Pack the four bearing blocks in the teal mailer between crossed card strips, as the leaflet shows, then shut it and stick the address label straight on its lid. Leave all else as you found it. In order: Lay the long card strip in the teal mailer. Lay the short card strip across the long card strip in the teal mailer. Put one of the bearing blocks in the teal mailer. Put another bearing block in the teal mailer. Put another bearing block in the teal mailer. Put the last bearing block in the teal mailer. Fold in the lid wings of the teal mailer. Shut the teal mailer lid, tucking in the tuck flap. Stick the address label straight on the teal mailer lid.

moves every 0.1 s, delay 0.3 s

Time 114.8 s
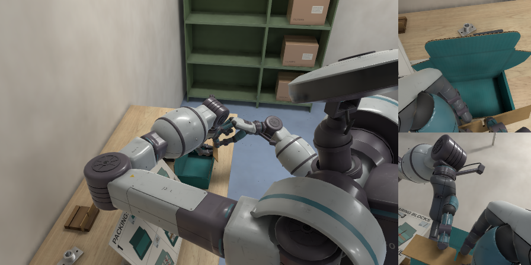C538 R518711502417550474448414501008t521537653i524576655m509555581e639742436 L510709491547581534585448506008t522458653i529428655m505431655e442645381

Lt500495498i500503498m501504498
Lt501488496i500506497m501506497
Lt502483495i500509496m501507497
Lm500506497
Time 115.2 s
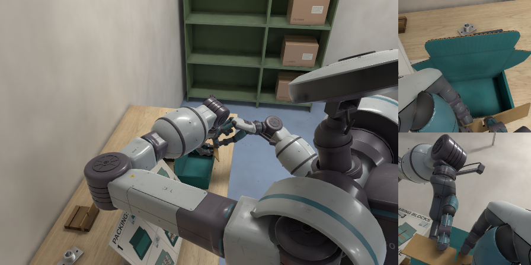C538 R518711502417550474448414501008t520537653i524576655m509555581e639742436 L510709491547581534585448506002t522457653i529433655m505434655e442645382

Li500508497m500507497
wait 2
Rt501504499i500497499m500500502
R501499500t501499500i499504500m500499506
Rt501495500i499508500m500499510
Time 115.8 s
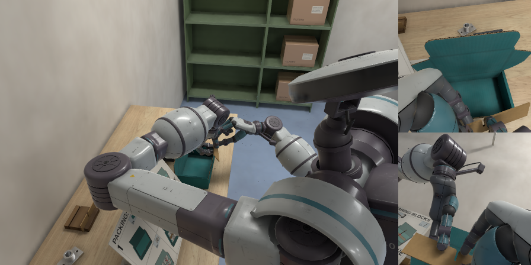C538 R518711502417550474448415501008t520537653i524576655m509555581e639742436 L510709491547581534585448505000t522454653i530436653m506435655e442645382

Rt501494500i499509500
Ri499506500m500500506
Ri500502500
hold
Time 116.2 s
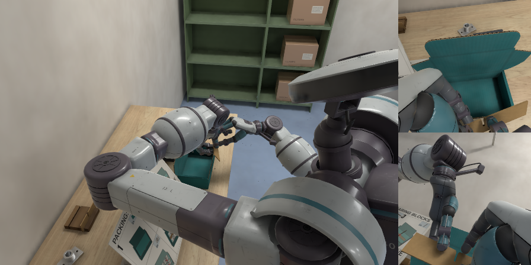C538 R518711502417550474448415501014t521533653i523583655m509554590e639742436 L510709491547581534585448506000t522454653i530436653m506436655e442645381

R503498501t500498500i500501500
R507495503
R514491505
R520488507 L498500501
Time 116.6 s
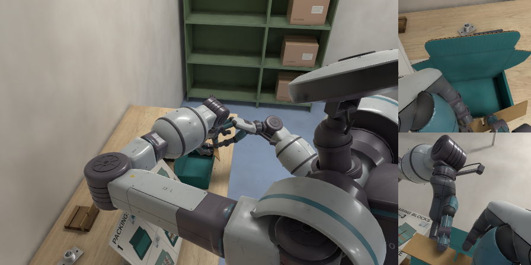C538 R518710502417550474448414501018t521531653i523585655m509554593e640742436 L510710491547581534585448506000t522454653i530436653m506436655e442645382

R522488513501498498500 L491502503500502505500
R521489519502496495500 L483505504500504511500
R517489526503493491500 L479507505501506514500e502485506
R514490529504491488500 L479509505501506515500e502485506
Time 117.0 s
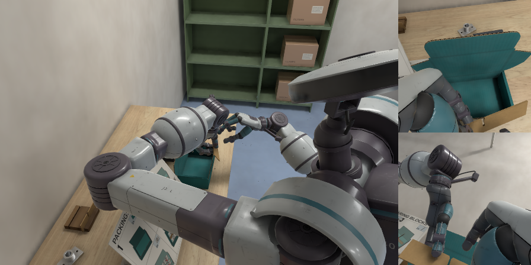C538 R526706506418551473447415499019t521530653i523586655m509554593e644739440 L509710491545583534587451505000t522454653i530436653m506436655e442644382

R510491532506490487500 L480510504501506516500
R507494533506490487500 L481512503501506516500
R505494533507490487500 L484515502502505516500
R505495533508491487500 L488520502502505515500
